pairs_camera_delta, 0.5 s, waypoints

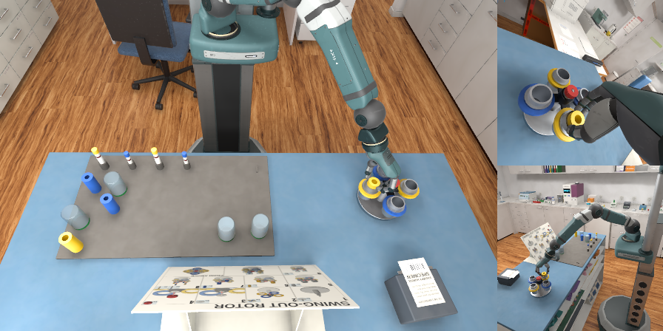R 381 46 890, -8 55 83, 69 63 -36, 28, tips 15 25 124, 21 68 125, 4 69 124. Base. Camera 862, 4 -56 -83

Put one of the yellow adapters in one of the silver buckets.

position x=+0 y=+0 z=+0 rotation rx=+0.0 ry=+0.0 rz=+0.1 grip=+17 thumb thumb_x=+0 thumb_y=-8 thumb_z=+0 index index_x=+0 index_y=+8 index_z=+0 middle middle_x=+0 middle_y=+9 middle_z=+0 | base forward=+0 left=+0 turn_left=+0.0
